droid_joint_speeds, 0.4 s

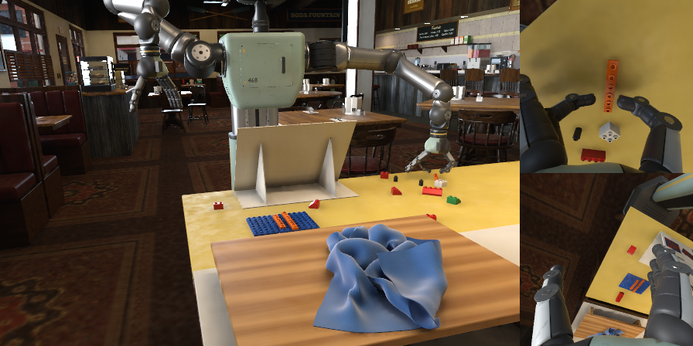R joints 26 130 -9 142 -70 38 17, 279 -401 350, 0 0 -100, -49 87 0, 126, tips 0 -75 145, 23 74 147, 0 74 147, -23 74 147. L joints 98 105 -124 93 -63 -3 -45, 255 651 24, 0 0 -100, 55 84 0, 28, tips 0 24 129, 23 -103 129, 0 -22 131, -23 -102 129. Torso joints 732. Base. Camera 1552 -350 450, -94 21 -26, 22 97 -3

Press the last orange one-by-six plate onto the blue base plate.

[0.00, 0.00, 0.00, 0.00, 0.00, 0.00, 0.00, 0.00, 0.000, 0.000, 0.000, 0.000, 0.000, 0.000, 0.000, 0.000, 0.000, 0.000, 0.000, 0.000, 0.00, -0.01, -0.01, 0.00, 0.01, 0.00, 0.01, 0.77, 0.000, 0.000, 0.000, 0.000, 0.000, 0.000, 0.000, 0.000, 0.000, 0.000, 0.000, 0.000, 0.000, 0.000, 0.000, 0.000]
